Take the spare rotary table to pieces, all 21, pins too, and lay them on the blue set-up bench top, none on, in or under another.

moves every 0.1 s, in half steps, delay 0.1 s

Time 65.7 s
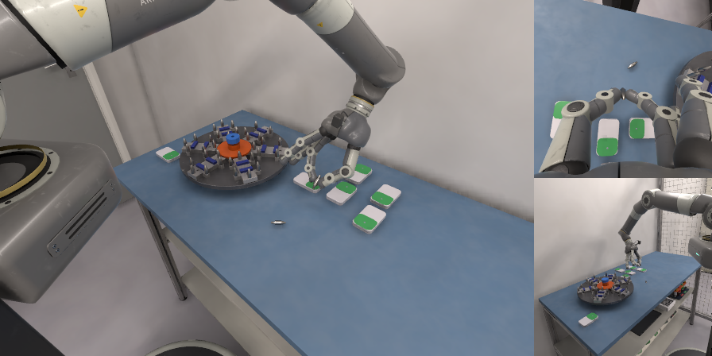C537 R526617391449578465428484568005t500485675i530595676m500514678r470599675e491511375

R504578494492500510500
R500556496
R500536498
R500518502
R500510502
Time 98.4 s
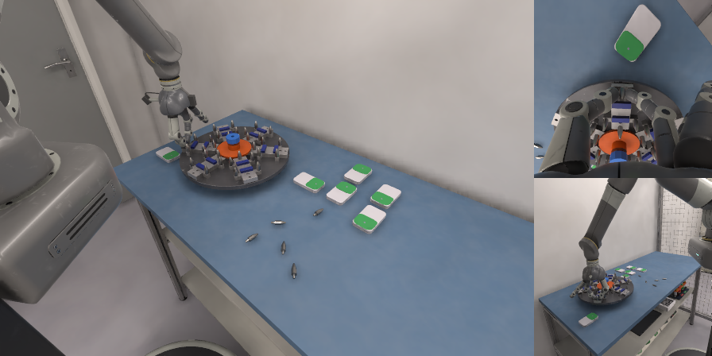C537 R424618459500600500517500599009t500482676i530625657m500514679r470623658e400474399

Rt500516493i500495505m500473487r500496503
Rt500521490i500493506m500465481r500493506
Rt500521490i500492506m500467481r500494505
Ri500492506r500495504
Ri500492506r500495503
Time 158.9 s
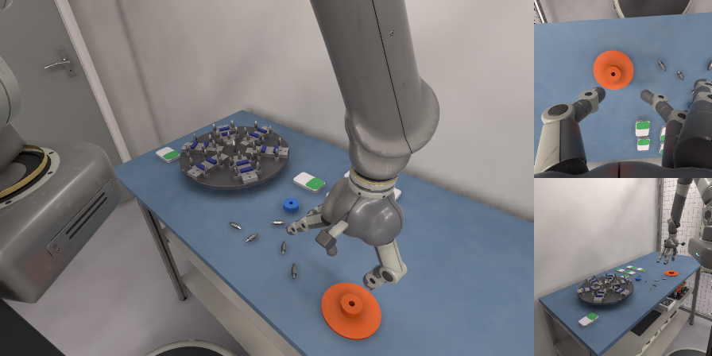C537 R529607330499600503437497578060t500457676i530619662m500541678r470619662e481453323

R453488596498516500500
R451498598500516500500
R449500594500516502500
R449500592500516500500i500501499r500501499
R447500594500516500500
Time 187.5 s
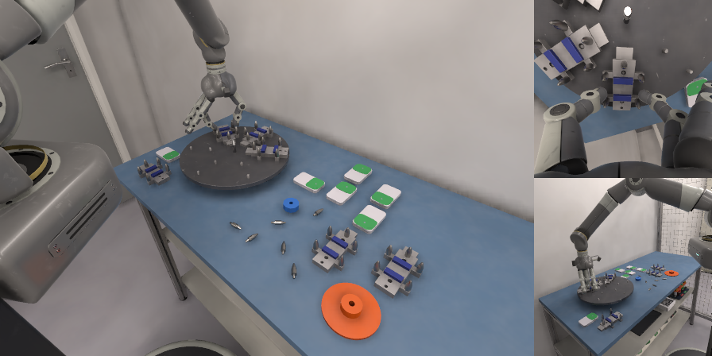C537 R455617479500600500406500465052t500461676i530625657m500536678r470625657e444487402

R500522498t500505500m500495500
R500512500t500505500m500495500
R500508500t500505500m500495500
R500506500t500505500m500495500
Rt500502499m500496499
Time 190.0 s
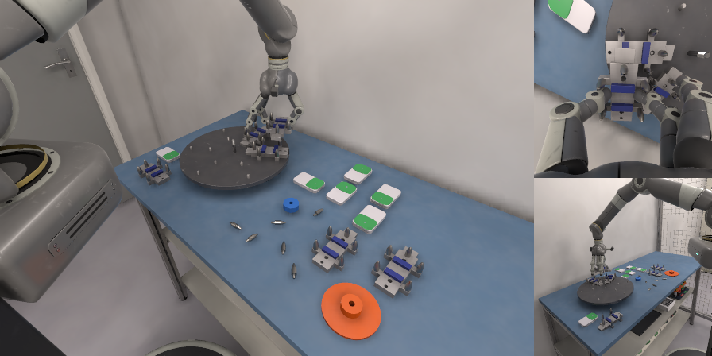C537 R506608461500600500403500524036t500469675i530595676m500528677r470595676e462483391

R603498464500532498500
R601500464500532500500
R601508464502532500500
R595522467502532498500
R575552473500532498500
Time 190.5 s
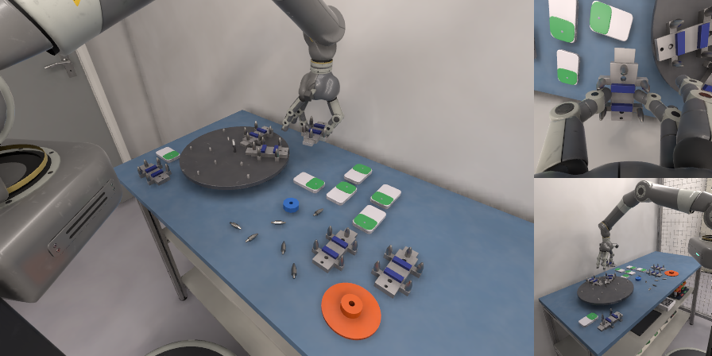C537 R537610450500600500417500556036t500469675i530595676m500528677r470595676e477495386

R549580484500530500500
R524590493500520498500
R508580498500510498500
R498556500502504498500
R498536500
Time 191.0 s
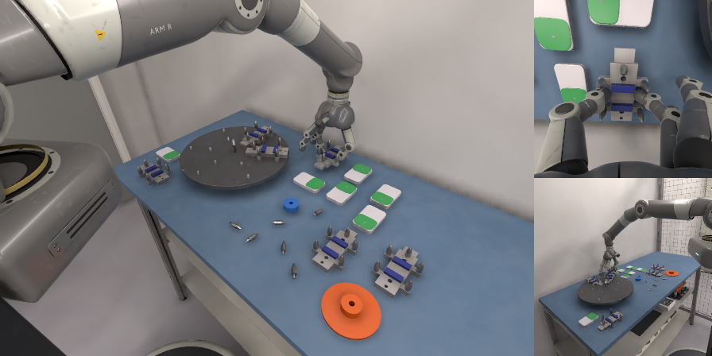C537 R544630447499600499428500569036t500469675i530595676m500528677r470595676e481513386

R498518502
R498510502
hold
hold
hold
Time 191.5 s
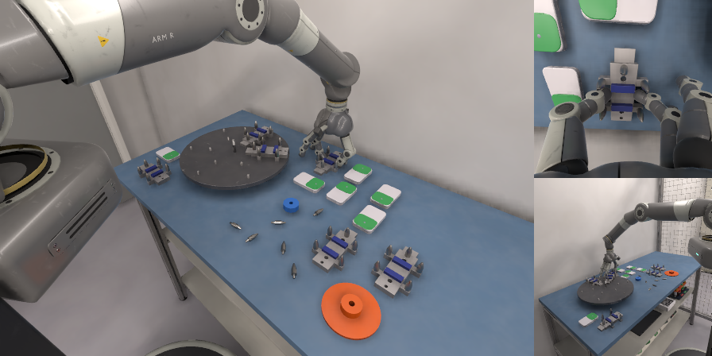C537 R544634447500600500428500569036t500469675i530595676m500528677r470595676e482517387

Rt500511497m500483495
Rt500504499m500494499
Rt500499500m500501500
R500494498t500498500m500502500
R500480498t500497500m500503500
R500462500t500496500m500503500
R498440500t500490500i500514492m500510500r500514492
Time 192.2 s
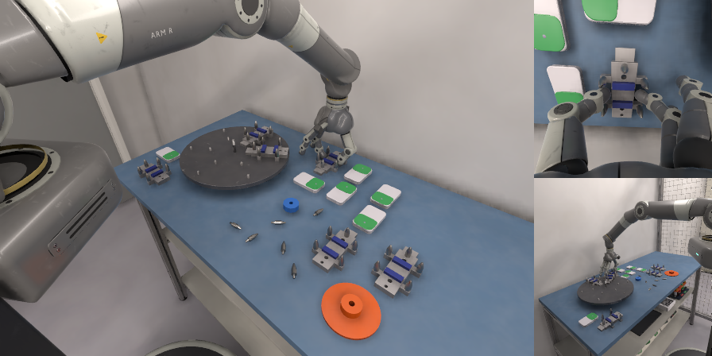C537 R544631447501600500428500569042t500466676i530595676m500531678r470595676e481515386

R494422502i500517491r500517491
R480414509498498502500i500517490m500507500r500517490
R461418515i500515490r500516489e468434507
R437442526498498500500i500513490r500512491e457438516
R415468537500496500500r500509493e453450522
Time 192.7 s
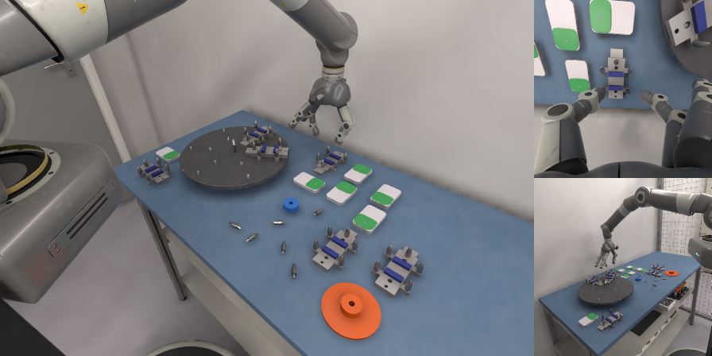C537 R535609451500600500427500568060t500457676i530620661m500541678r470620661e474494387

R407488539i500505496
R407496541498498500500r500502498
R405500541r500502498
R405500541500496500500r500503497
R407500541i500501499
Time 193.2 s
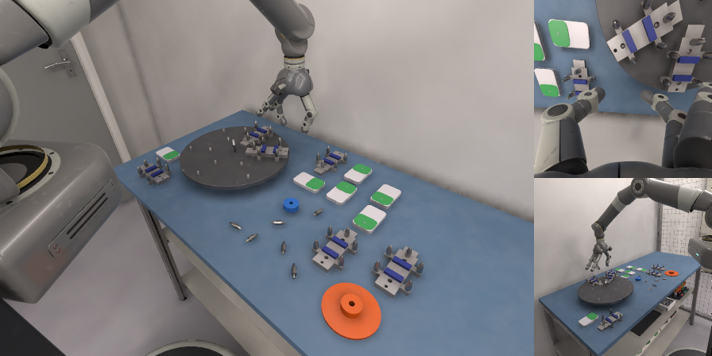C537 R512607462501600500425500566061t500457676i530623658m500541678r470622660e463487392

R407500539500498502500
R411500539500498502500i500502498r500504496
R419500537500496500500
R437500526
R457500518
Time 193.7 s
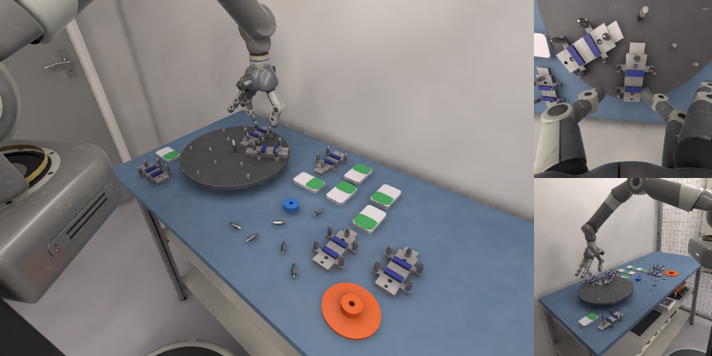C537 R486607473501600500423500564061t500457676i530623659m500541678r470622659e449484398

R478500509
R492500504
R498500500
hold
hold
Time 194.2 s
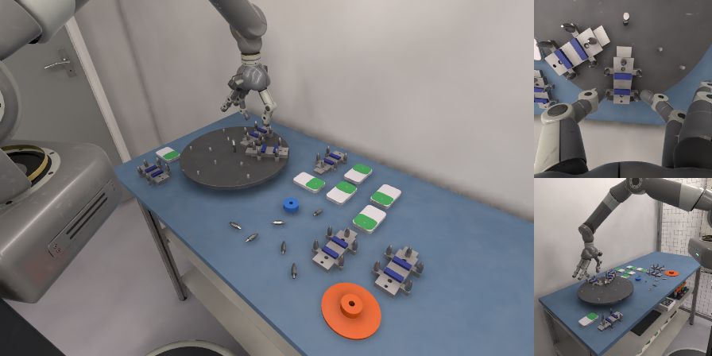C537 R483607474500600500423500564061t500457676i530623659m500541678r470622659e448484399

hold
R500520500t500505500i500502498m500495500r500503498
R500542500
R500554500m500495500
R502552502t500505500m500495500
R500538500t500505500m500495500
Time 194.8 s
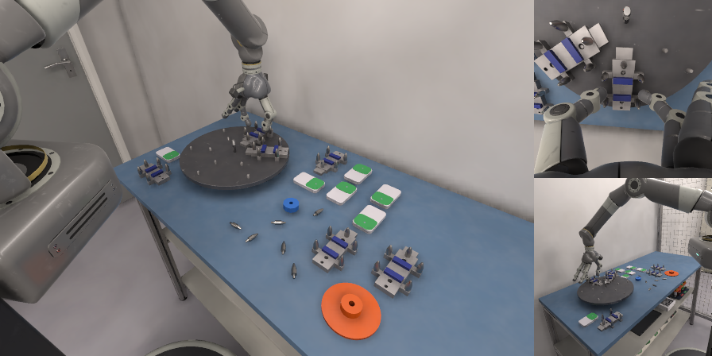C537 R483615474500600500423500564052t500461676i530622659m500537678r470624657e449489401

R500522498t500505500m500495500
R500512500t500505500m500495500
R500508500t500505500m500495500
R500504500t500505500m500495500
Rt500501500m500499500
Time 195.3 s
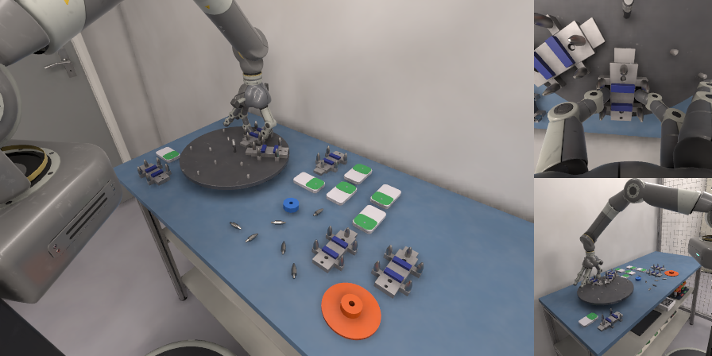C537 R483622474500600500423500564040t500467676i530622659m500530678r470625657e450493402

Rt500505498i500501499m500490497r500497503
Rt500511497i500497502m500482494r500493506
Rt500515495i500494505m500476491r500493506
Ri500493506m500477492r500492506
Rt500515496i500494504r500492506
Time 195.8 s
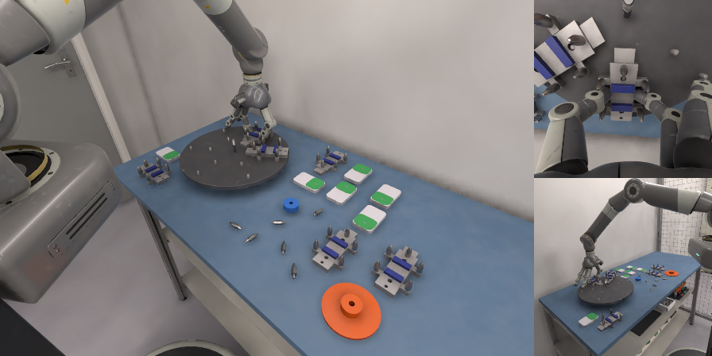C537 R483622474500600500423500564036t500468675i530614666m500528677r470617663e449493402

R500498500i500495503r500492506
R500492500i500495503r500492505
R500478500i500493504r500492505
R502460498500502500500i500492504r500492505
R508442492500510500500i500493504r500492505
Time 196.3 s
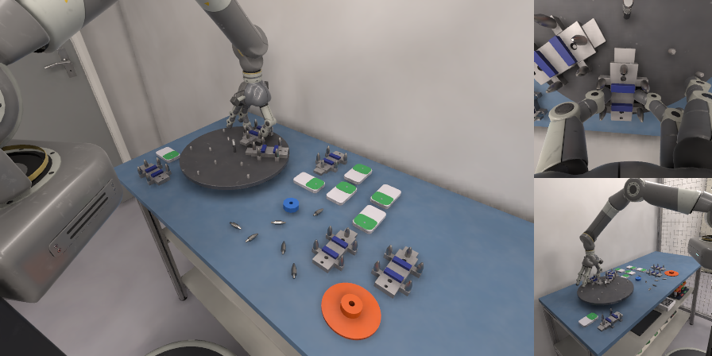C537 R483619474500600500423500564036t500469675i530605671m500528677r470606671e449492402

R519428483500518500500i500494503
R543434462500524502500i500494503
R562454442500528502500
R578476429498530500500
R580492427498530500500i500498501
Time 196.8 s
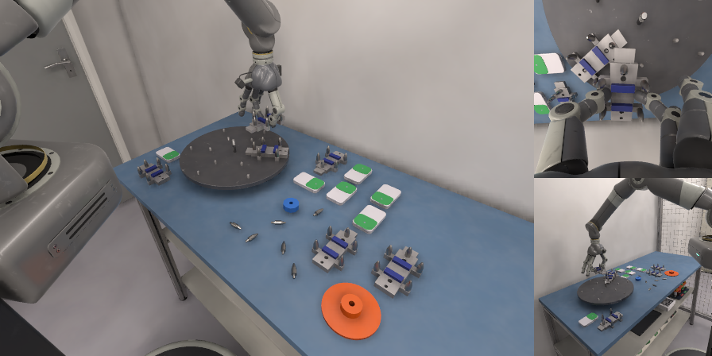C537 R494604464500600501439499579036t500469675i530597676m500528677r470599675e451479395

R578500427500528500500e531488477
R580498427500528500500
R580496427498528500500
R582498427498528500500
R580498427500530500500
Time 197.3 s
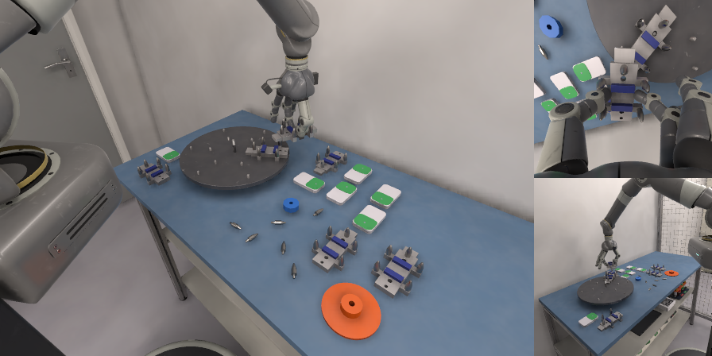C537 R517604443500600500463500593036t500469675i530595676m500528677r470599675e460475387

R579498425500530500500
R579498425500528500500
R578498427500528500500
R580498427500528500500
R580498427500528500500
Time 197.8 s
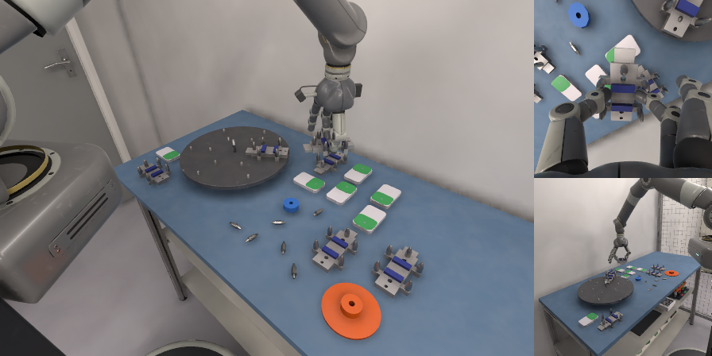C537 R539604423500600500491500600036t500469675i530595676m500528677r470599675e471476379

R578500427500528498500
R580498427500528498500
R580498427500528500500
R580498427500528500500
R580498427500528498500
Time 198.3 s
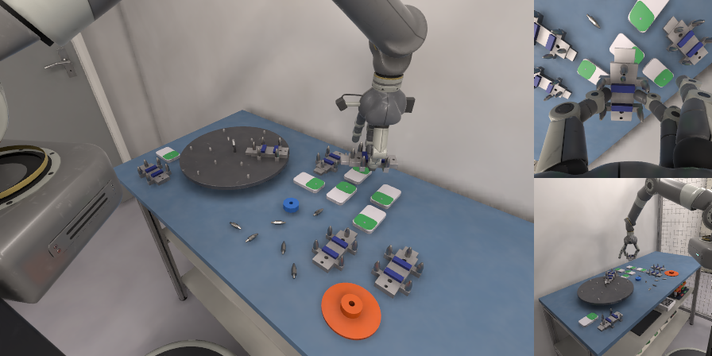C537 R561604402500600500518500598036t500469675i530595676m500528677r470599675e483481371

R578498427500530498500
R578498427500530500500
R578502427500528500500
R574520431500528498500
R566544440500528498500
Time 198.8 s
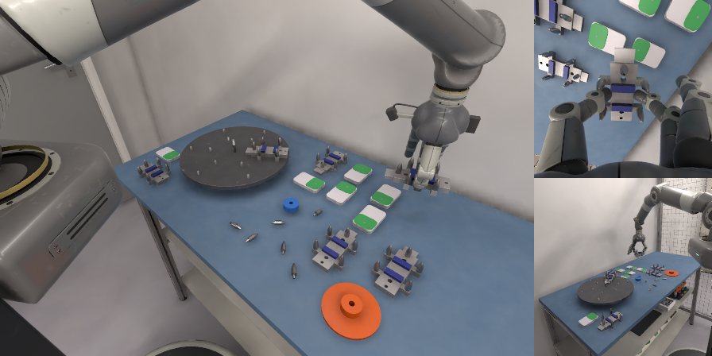C537 R583605381500600500545500589036t500469675i530595676m500528677r470599675e495493361

R549572456502528498500
R531590473502528498500
R516590487500524498500
R506580496500520498500
R500558500500512498500
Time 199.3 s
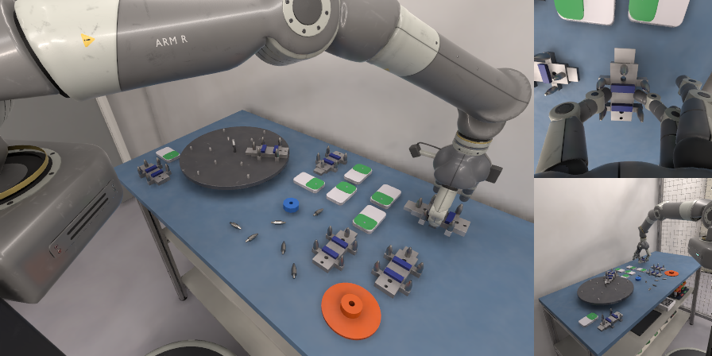C537 R593626372499600500567501574036t500469675i530595676m500528677r470599675e504517353

R500536500
R500518502
R500510502
hold
hold
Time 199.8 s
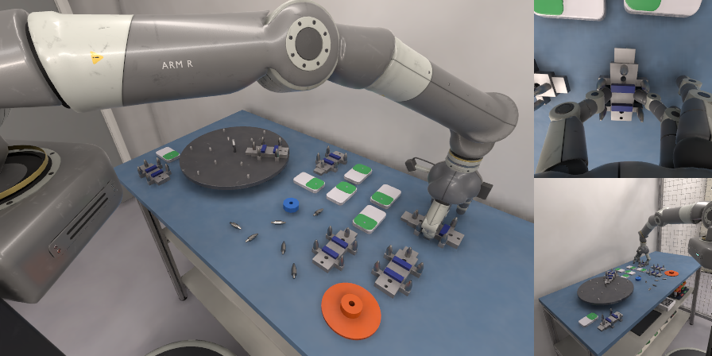C537 R593634372500600500569500572036t500469675i530595676m500528677r470599675e505526352

hold
Rt500508498m500488497
Rt500501500m500499500
Rt500498500m500501500
R498494500t500497500m500502500
R498480500t500496500m500503500
R500460500t500492500i500508496m500508500r500507496
R500438500t500491500i500517491m500510500r500514491
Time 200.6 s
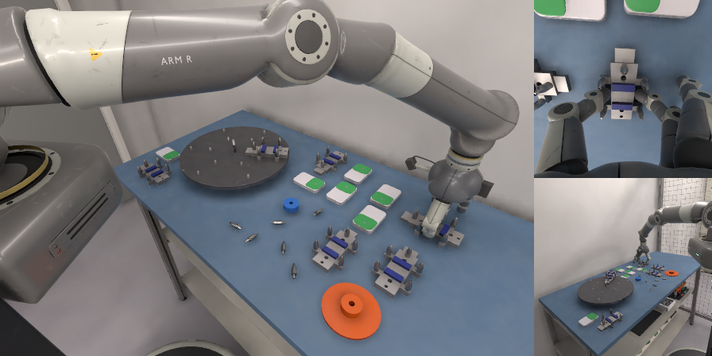C537 R593632372500600500569500572042t500465676i530595676m500531678r470599675e504524353

R496420502i500517490m500508500r500515491e490436514
R486412508500496502500i500515490r500514490e481424519
R471416521500492502500i500511492m500502500r500512490
R447442538498490502500i500511491r500509492
R426472555498488502500r500506495
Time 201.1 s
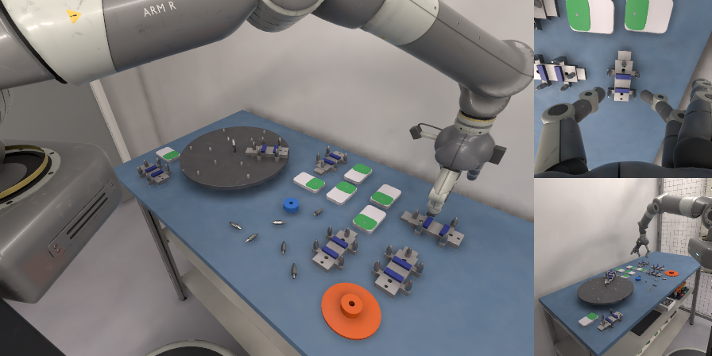C537 R590611374501600501567499574060t500457676i530617663m500541678r470618662e500504357

R416490563498486500500
R416496563500486500500i500504496
R414500563500486502500
R416500563498486502500
R416500563498486502500i500504496
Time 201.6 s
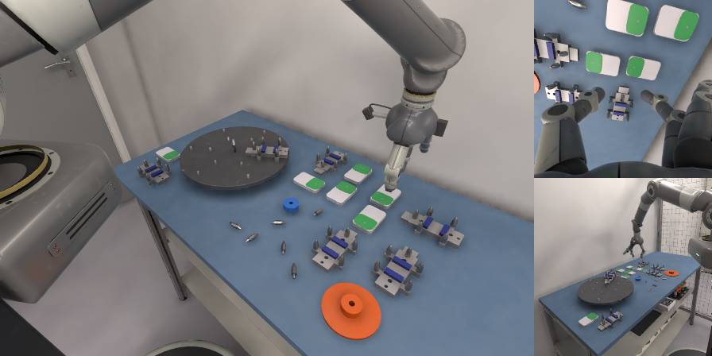C537 R568607391501600501557499582061t500457676i530622660m500541678r470624657e487485368

R416500563500486502500i500503497
R416500561500486500500
R416500561500486500500
R416500563500486502500i500503497e449480534
R416498563500486502500e449484534
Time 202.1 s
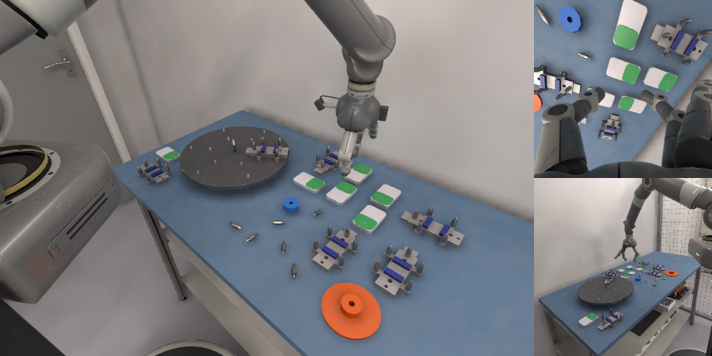C537 R545608409501600500545499589061t500457676i530621661m500541678r470624657e474476377

R416500563498486500500e453484528
R416500563498486500500i500503497e455486524
R418500561500486500500e453490526
R416500561500486502500i500503497
R416498563500486502500i500503497r500501499
